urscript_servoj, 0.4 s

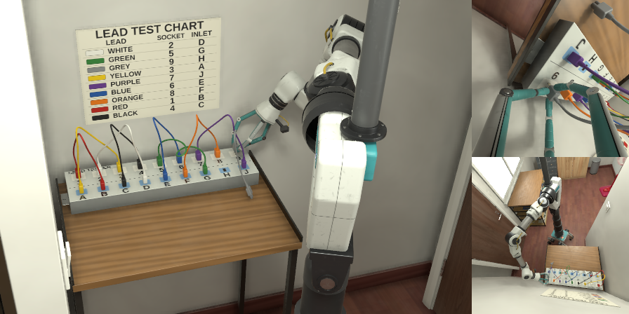R joints 65 98 -134 72 25 35 35, 290 -769 896, 58 11 -81, 70 44 56, 16, tips 0 -9 195, 16 5 198, -16 6 198. Torso joints 519. Base. Camera 100 1110 2116, 9 -83 -56, -99 -12 3
servoj([1.1262, 1.7171, -2.3404, 1.2489, 0.4369, 0.6022, 0.6065])
rq_move(232)
set_thumb([0.000, -0.009, 0.195])
set_index([0.016, 0.005, 0.198])
set_middle([-0.016, 0.006, 0.198])
set_torso([0.519])
set_base([0.000, 0.000, 0.0000])

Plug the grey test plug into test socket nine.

servoj([1.1274, 1.7103, -2.3492, 1.2461, 0.4506, 0.6016, 0.5976])
rq_move(254)
set_thumb([0.000, -0.009, 0.196])
set_index([-0.009, 0.000, 0.188])
set_middle([0.009, 0.002, 0.189])
